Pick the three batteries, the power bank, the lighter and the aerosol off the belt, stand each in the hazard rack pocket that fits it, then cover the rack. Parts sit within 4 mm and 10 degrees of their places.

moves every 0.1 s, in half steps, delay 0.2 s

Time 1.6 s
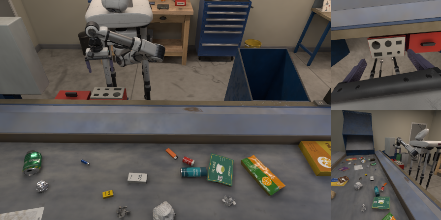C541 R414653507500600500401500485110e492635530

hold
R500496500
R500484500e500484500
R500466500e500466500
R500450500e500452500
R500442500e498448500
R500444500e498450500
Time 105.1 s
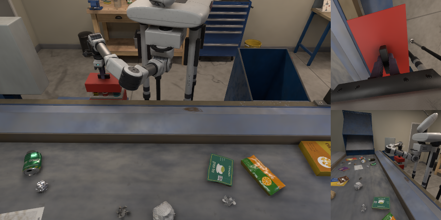C541 R413673518500600500500500600016e467626446

R500514500
hold
hold
hold
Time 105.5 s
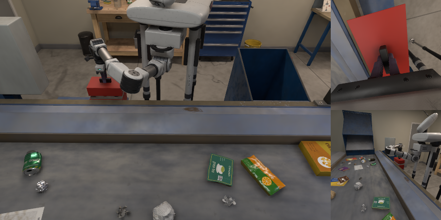C541 R413678518500600500500500600016e467628446

R500502500
R499506498
R500508500
R502508499
R502510499498500501500
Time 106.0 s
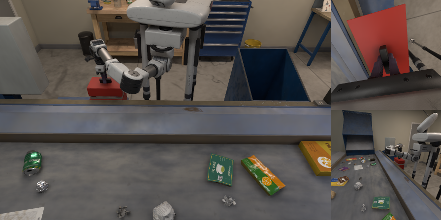C541 R413679518500600500500500600016e467629445

R502510499
R500510500
R500508500
R500508500
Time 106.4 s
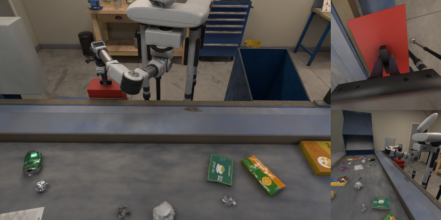C541 R413681517499600499500501600016e467630445

R500508500
R501508502
R501506502
hold
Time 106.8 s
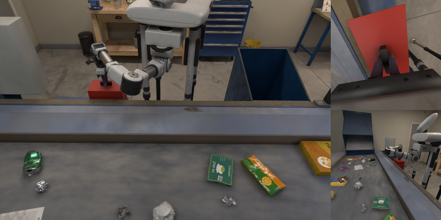C541 R413683517499600499500501600016e467631445

hold
R500502500500500500534
hold
hold
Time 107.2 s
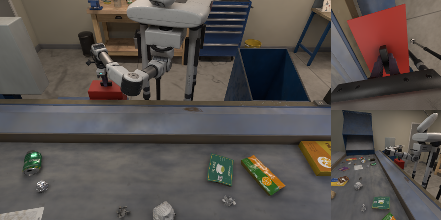C541 R413684518500600500500500600016e467631445

hold
hold
hold
R500492500
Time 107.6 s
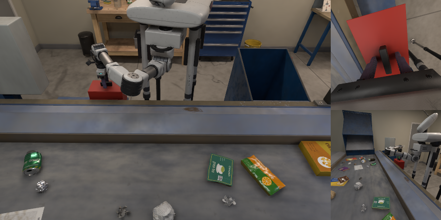C541 R413684518500600500500500600050e467631445

R500476500
R502450499
R503422500
R503404500
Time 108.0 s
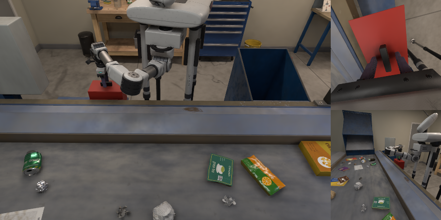C541 R413679518499600500500500600050e467629445

R500402500
R499420498
R497444500
R497468500
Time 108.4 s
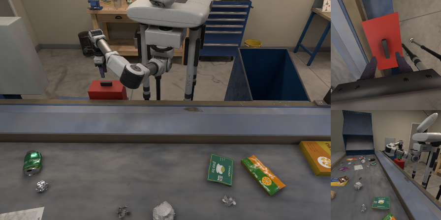C541 R413661517499600500500500600050e468621447

R497486500
R500496500
hold
hold
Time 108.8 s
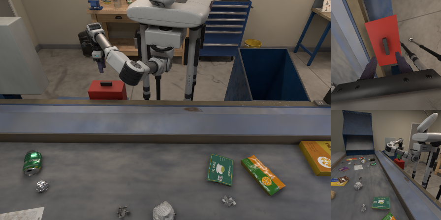C541 R413657517500600500500500600050e467619448

hold
hold
hold
hold
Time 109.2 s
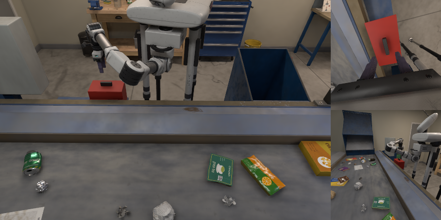C541 R413657518500600500500500600050e467619448

hold
hold
hold
hold
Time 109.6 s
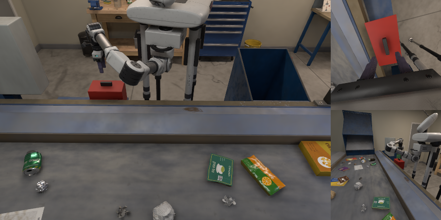C541 R413657517500600500500500600050e467619448

done
